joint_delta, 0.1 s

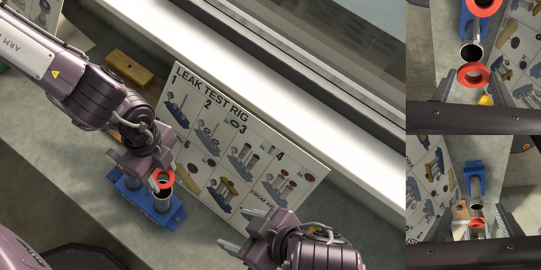R joints -6 105 21 114 -73 50 42, 398 -282 266, 1 59 -81, -100 2 0, 64. L joints 124 14 -104 107 -54 26 108, 401 -98 227, 3 -32 -95, 100 9 0, 48. Torso joints 697. Base. Camera 196 -275 970, 40 21 -89, 61 -79 10

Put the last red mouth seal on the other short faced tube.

R500501501500500501501500 L477491487508515467505490 B500500500
